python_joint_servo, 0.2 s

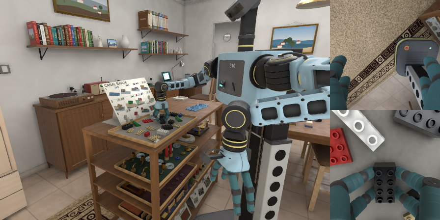R joints -24 68 12 120 -115 89 17, 336 -406 21, 1 0 -100, -99 -10 -1, 20, tips 19 -18 129, 19 18 129, -19 18 129, -19 -18 130. L joints 74 100 -95 137 -103 74 -51, 283 342 59, 0 0 -100, 0 -100 0, 112, tips 19 66 131, 19 -66 131, -19 -66 131, -19 66 131. Torso joints 731. Base. Camera 544 734 421, -19 -94 -27, -98 20 -2
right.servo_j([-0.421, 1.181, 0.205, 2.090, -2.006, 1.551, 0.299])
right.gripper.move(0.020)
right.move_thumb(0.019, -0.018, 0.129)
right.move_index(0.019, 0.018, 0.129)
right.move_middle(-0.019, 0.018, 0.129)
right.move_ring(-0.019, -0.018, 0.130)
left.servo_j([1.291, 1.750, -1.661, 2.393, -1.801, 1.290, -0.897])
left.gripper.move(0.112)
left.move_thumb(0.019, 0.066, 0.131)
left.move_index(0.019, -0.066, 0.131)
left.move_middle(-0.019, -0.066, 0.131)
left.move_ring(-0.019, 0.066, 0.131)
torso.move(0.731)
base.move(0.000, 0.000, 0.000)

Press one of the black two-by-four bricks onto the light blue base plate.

right.servo_j([-0.432, 1.187, 0.246, 2.110, -1.986, 1.579, 0.306])
right.gripper.move(0.004)
right.move_thumb(0.019, -0.005, 0.125)
right.move_index(0.019, -0.002, 0.121)
right.move_middle(-0.019, -0.003, 0.121)
right.move_ring(-0.019, 0.002, 0.122)
left.servo_j([1.292, 1.752, -1.661, 2.395, -1.800, 1.290, -0.899])
